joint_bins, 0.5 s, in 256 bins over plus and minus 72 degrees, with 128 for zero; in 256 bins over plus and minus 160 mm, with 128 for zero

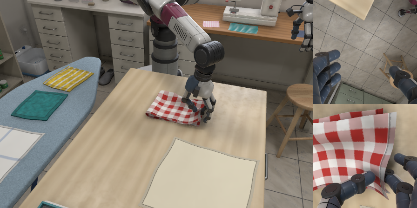R joints 108 6 25 39 147 74 151, 689 -240 35, -10 -10 -99, 73 67 -14, 0, tips 0 7 133, 23 56 147, 0 24 150, -23 56 147. L joints 121 7 32 35 -31 -87 -9, 706 215 216, 0 0 -100, -93 36 0, 83, tips 0 51 145, 23 -50 147, 0 -50 146, -23 -50 146. Torso joints 212. Camera 1321 -705 660, -71 35 -61, 45 89 0

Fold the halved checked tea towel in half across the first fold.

128 128 128 128 128 128 128 33 128 128 128 128 128 128 128 140 127 128 128 128 128 128 128 128 128 128 128 168 128 128 128 128 128 128 128 128 128 128 128 128 128
